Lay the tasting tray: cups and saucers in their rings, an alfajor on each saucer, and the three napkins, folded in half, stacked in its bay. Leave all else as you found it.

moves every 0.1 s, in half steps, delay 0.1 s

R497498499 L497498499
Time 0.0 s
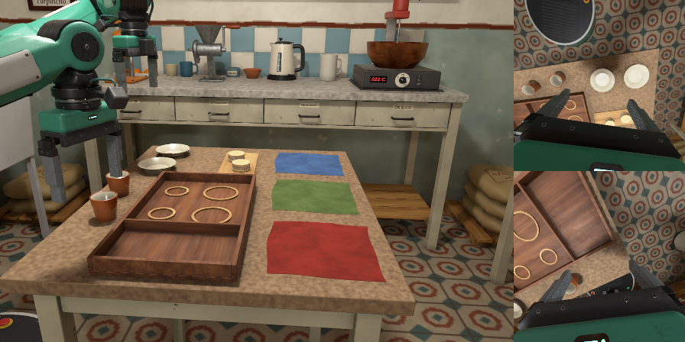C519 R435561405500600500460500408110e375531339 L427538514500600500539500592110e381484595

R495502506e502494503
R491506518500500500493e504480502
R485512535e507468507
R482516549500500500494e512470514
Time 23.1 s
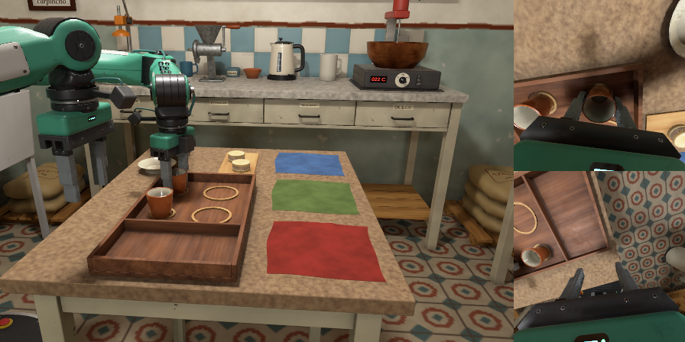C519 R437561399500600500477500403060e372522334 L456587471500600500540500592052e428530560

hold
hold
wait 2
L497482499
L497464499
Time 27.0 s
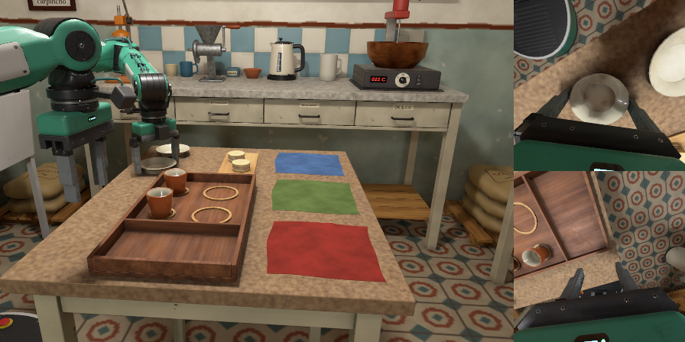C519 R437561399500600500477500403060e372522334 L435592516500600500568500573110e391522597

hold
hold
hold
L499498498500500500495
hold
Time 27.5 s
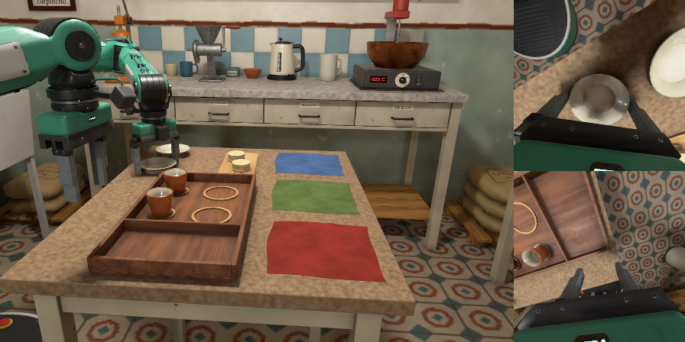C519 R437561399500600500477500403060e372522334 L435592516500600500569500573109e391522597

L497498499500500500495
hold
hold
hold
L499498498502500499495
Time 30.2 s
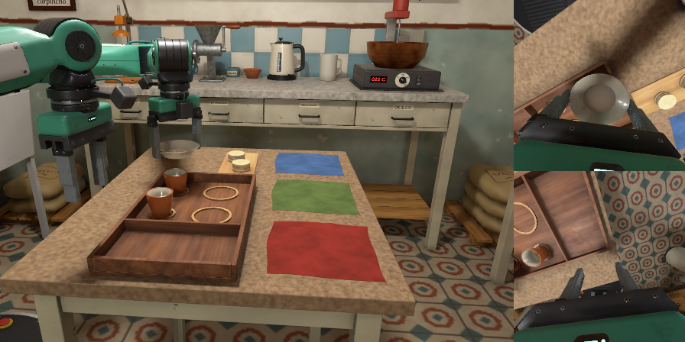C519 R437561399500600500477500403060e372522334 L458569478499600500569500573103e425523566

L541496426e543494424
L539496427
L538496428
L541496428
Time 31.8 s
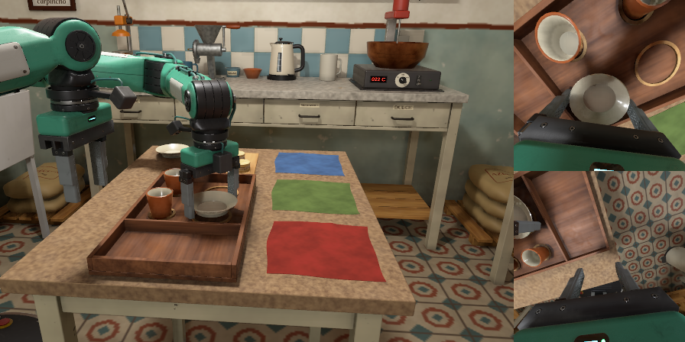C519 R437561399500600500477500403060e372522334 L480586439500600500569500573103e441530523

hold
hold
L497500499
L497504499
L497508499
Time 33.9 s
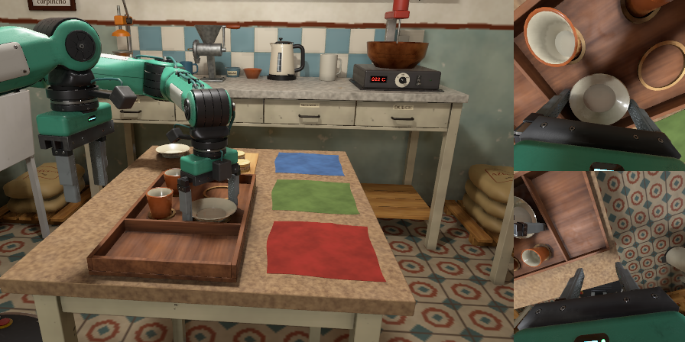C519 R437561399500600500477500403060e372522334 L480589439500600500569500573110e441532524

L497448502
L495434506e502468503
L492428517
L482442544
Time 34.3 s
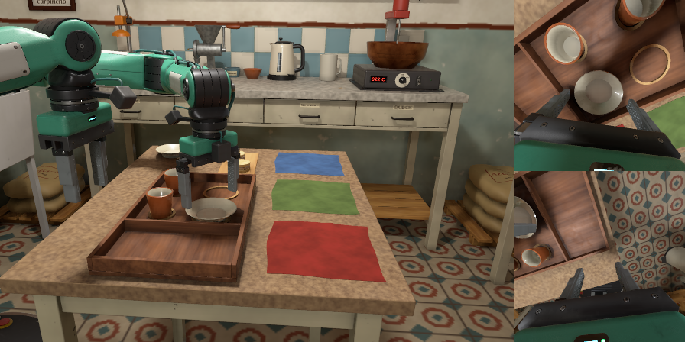C519 R437561399500600500477500403060e372522334 L480579440500600500569500573110e441527525

L471464571
L465484587
L465494590
L464498588
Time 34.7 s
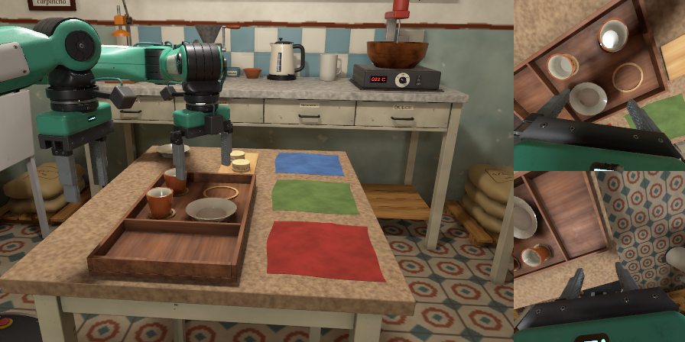C519 R437561399500600500477500403060e372522334 L475570454500600500569500573110e438524539

L461498588
L464500588e461494580
L465500590
L465498590
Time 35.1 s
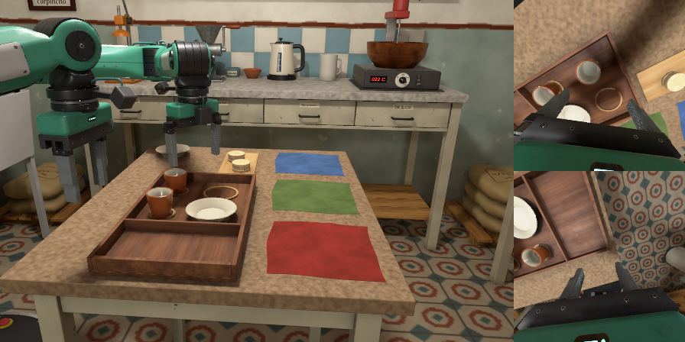C519 R437561399500600500477500403060e372522334 L467571473500600500569500573110e430523558

L463498591
L463498591
L465496587
L464496588
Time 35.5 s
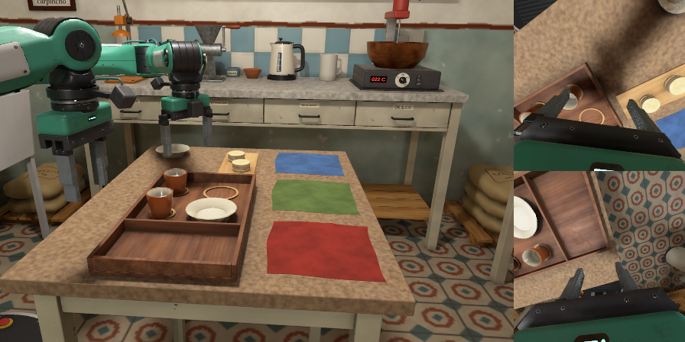C519 R437561399500600500477500403060e372523334 L460571493500600500569500573110e418523576

L461498588
L464498588
L465496590
L466496589
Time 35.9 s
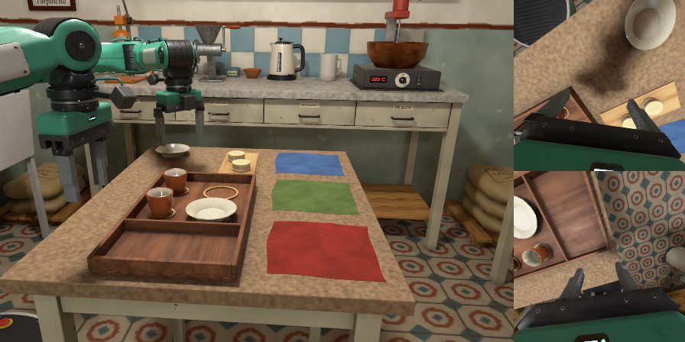C519 R437561399500600500477500403060e372523334 L453570512500600500569500573110e402522590

L464496588
L465496587
L465498587
L465502587
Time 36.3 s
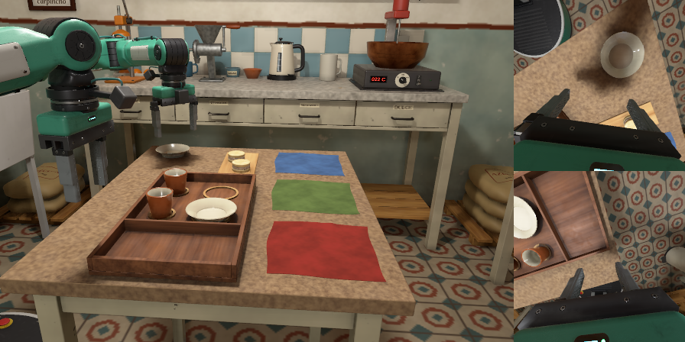C519 R437561399500600500477500403060e372523334 L446570532500600500569500573110e383520601

L467510583
L475528559
L484546533
L492548513
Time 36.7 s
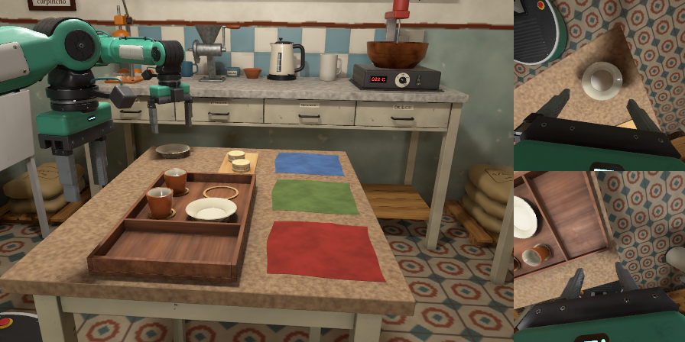C519 R437561399500600500477500403060e372523334 L440572548500600500568500573110e366518607

L497540502
L497528499
L497518499
L497508499
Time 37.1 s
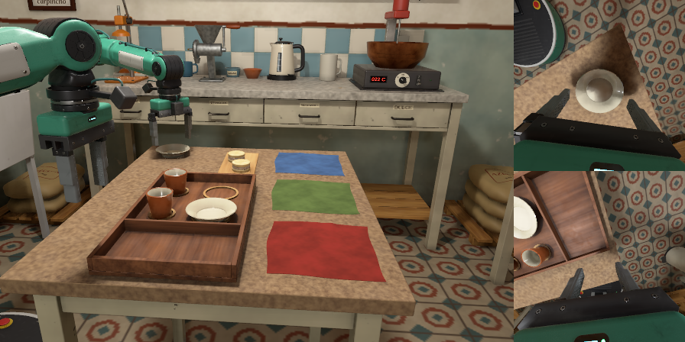C519 R437561399500600500477500403060e372523334 L439583551500600500569500573110e365517607

hold
hold
hold
L497502499
L499508498
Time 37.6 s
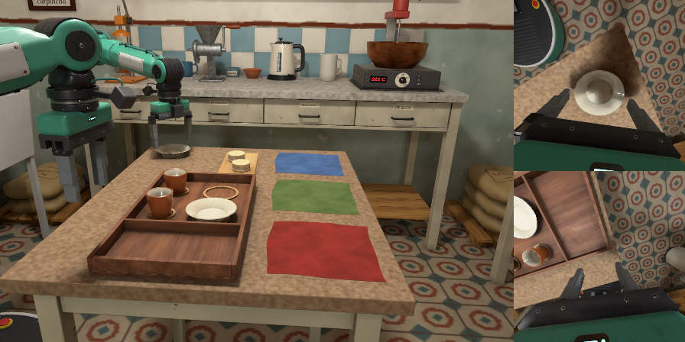C519 R437561399500600500477500403060e372523334 L439584551500600500569500573110e365517607

L499514498
L497518499
L497520499
L497518499
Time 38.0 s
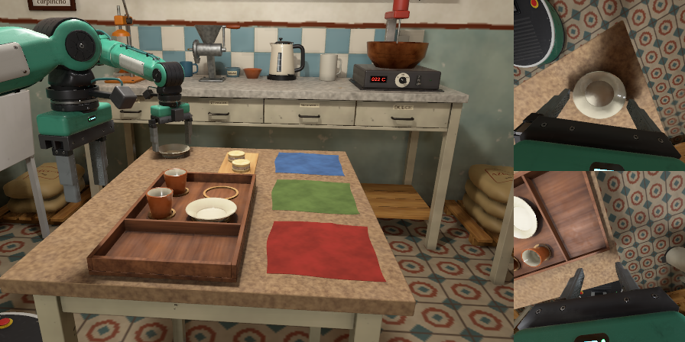C519 R437561399500600500477500403060e372523334 L439587551500600500569500573110e366517607

L499514498
L499510498
L497506499
L497502499
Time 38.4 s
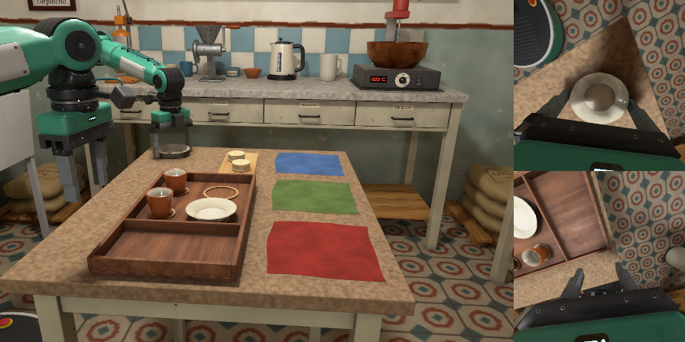C519 R437561399500600500477500403060e372523334 L439591551500600500569500573110e367516607

L497500499
Le503508501
hold
hold
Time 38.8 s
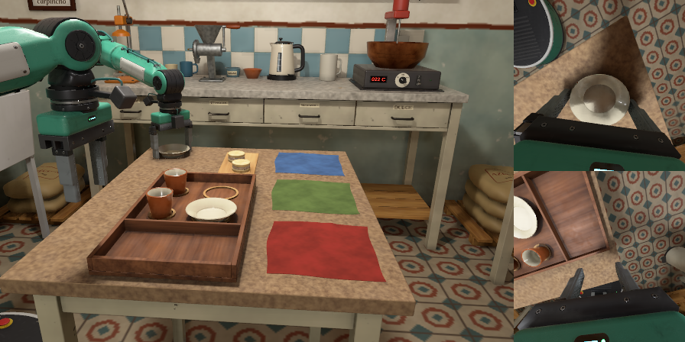C519 R437561399500600500477500403060e372523334 L439592551500600500569500573110e367517607

L497498499500500500495
hold
L497498499500500500495
hold
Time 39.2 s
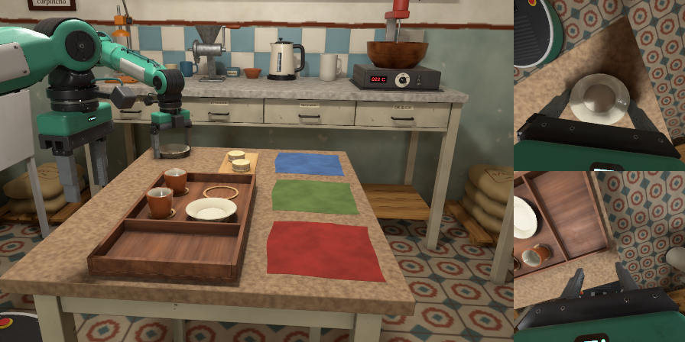C519 R437561399500600500477500403060e372523334 L439592551500600500569500573105e367517607

L497498499500500500495
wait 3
L497484499
L499468498
L498450497
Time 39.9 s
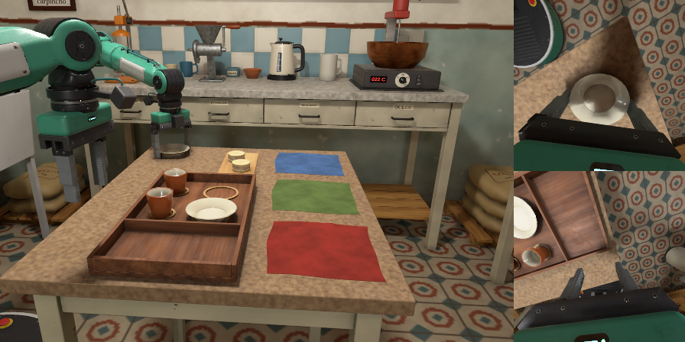C519 R437561399500600500477500403060e372523334 L439591551500600500569500573103e366517607

L499436496
L505428489
L511428478
L521450456
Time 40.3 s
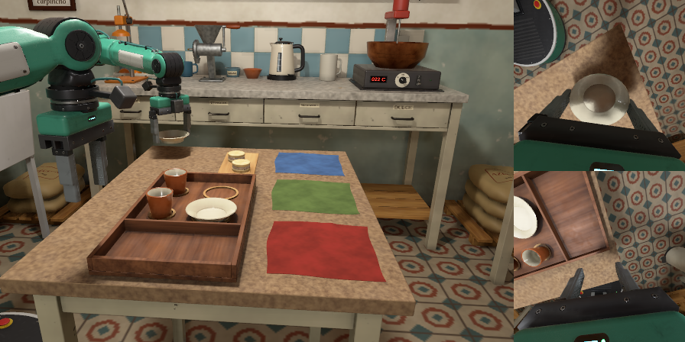C519 R437561399500600500477500403060e372522334 L439578550500600500569500573103e366517607

L532474437
L538490428
L538496428
L536496429
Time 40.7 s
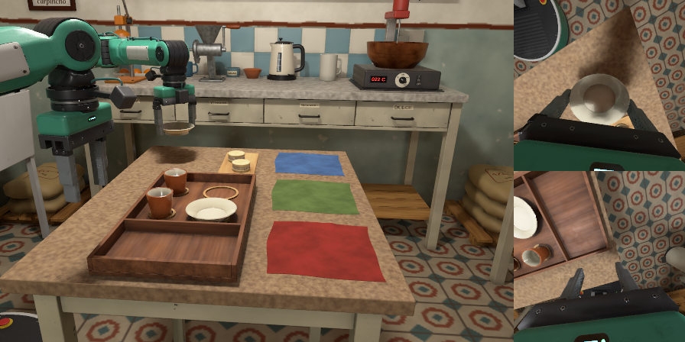C519 R437561399500600500477500403060e372522334 L446572538499600500568500573103e379519603

L536496429
L538496425e580506454
L540496424e580502450
L538496425e574502449
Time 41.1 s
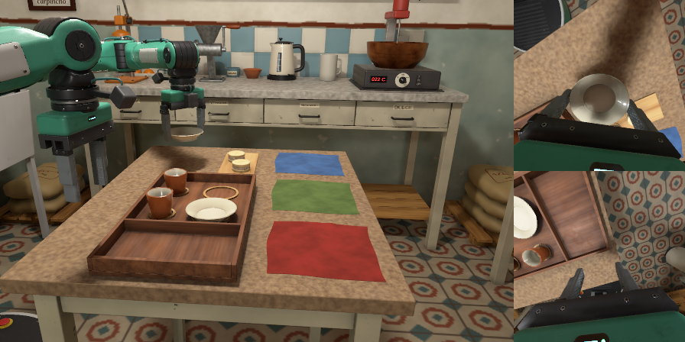C519 R437561399500600500477500403060e372522334 L454571522499600500568501573103e396522594

L538496428
L537496426
L534500426
L532502427
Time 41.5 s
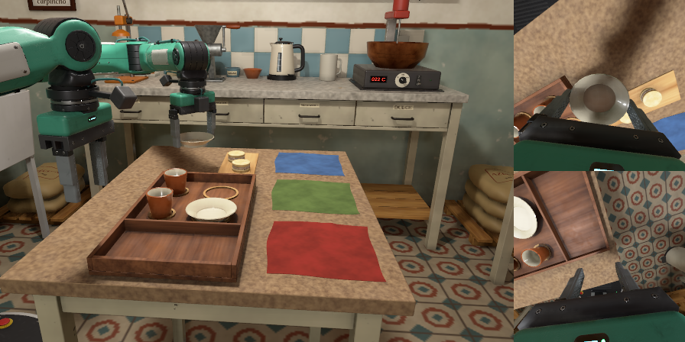C519 R437561399500600500477500403060e372522334 L463571506499600500569501573103e411522583

L532500427
L535498427
L537496426e552498430
L538494425
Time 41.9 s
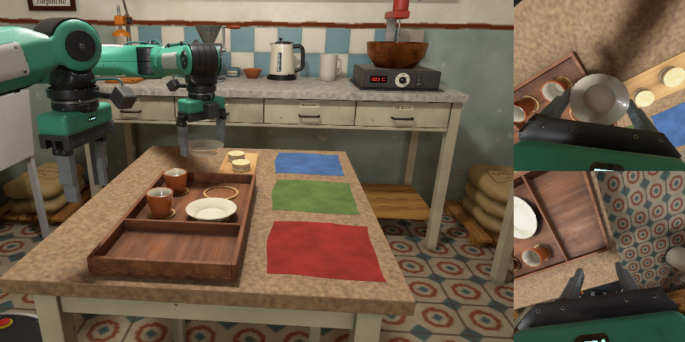C519 R437561399500600500477500403060e372522334 L471572490499600500568501573103e422524570

L537494426
L534506433
L530522441
L517540461
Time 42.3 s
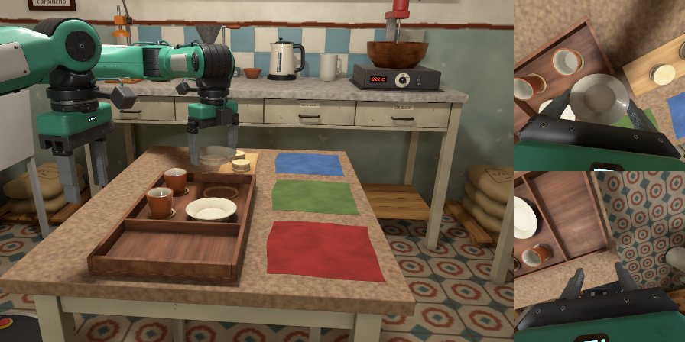C519 R437561399500600500477500403060e372522334 L479572475499600500569501573103e432524555

L505550482
L499546496
L500534500
L499522498e503504493
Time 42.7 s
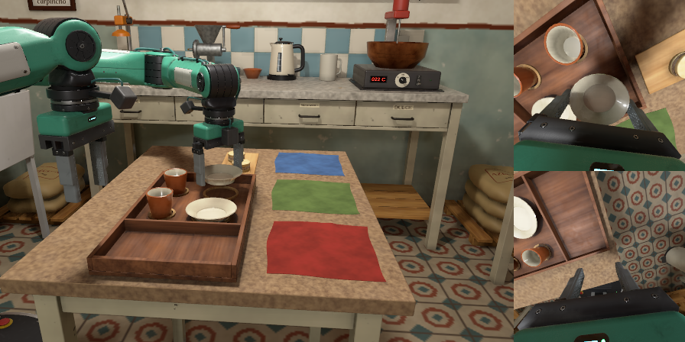C519 R437561399500600500477500403060e372522334 L482582469500600500568500573103e434528549

L498514497
hold
hold
hold
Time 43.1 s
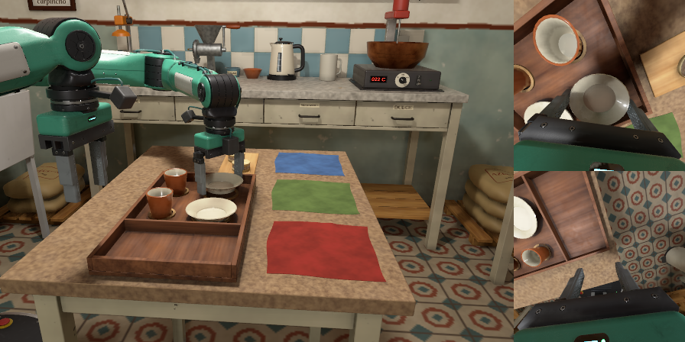C519 R437561399500600500477500403060e372522334 L482586469500600500569500573103e434529549

hold
L497500499
L497504499
L497508499
L497510499
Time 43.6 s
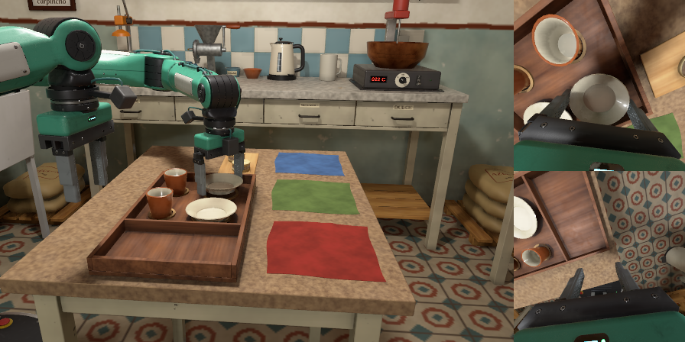C519 R437561399500600500477500403060e372522334 L482587469500600500569500573103e434529549

L497510499
L497508499
hold
L498500497
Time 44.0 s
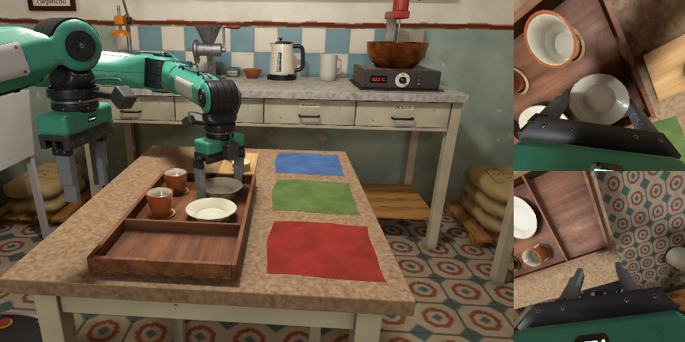C519 R437561399500600500477500403060e372522334 L482590469500600500569500573103e434530549

hold
L497500499
hold
hold
L497500499500500500514
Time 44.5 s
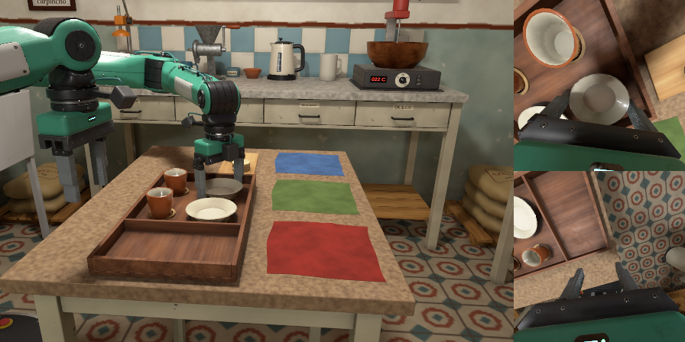C519 R437561399500600500477500403060e372522334 L482590469500600500569500573103e434531549

hold
hold
hold
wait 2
L497486499
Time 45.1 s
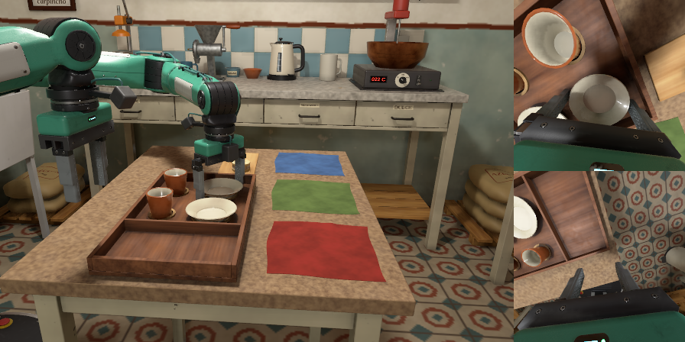C519 R437561399500600500477500403060e372522334 L482590469500600500569500573110e434531549

L499476498
L499460498
L498448501500500500497
L500438517
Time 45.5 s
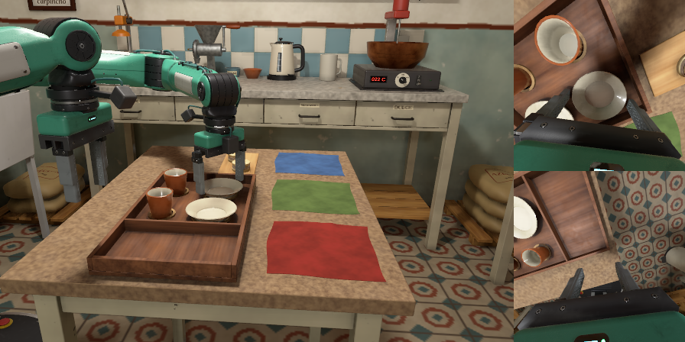C519 R437561399500600500477500403060e372522334 L482584469500600500569500573110e434529549

L505438535500500500495
L513460564500500500495
L517480585500500500495e477486548
L520494596500500500495
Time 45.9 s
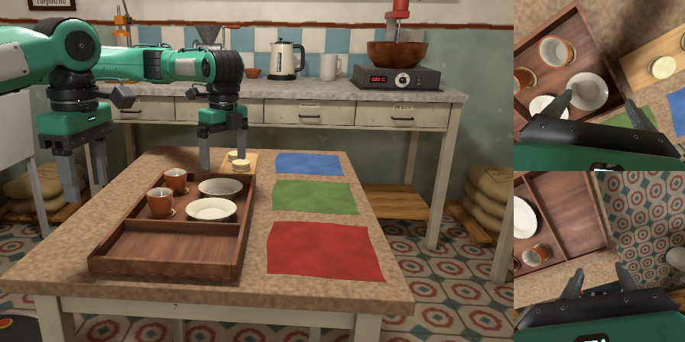C519 R437561399500600500477500403060e372522334 L485574479500600500569500573099e432525554

L520496593502500499495
L519498591502500499495
L520500588500500500495
L517502581500500500495
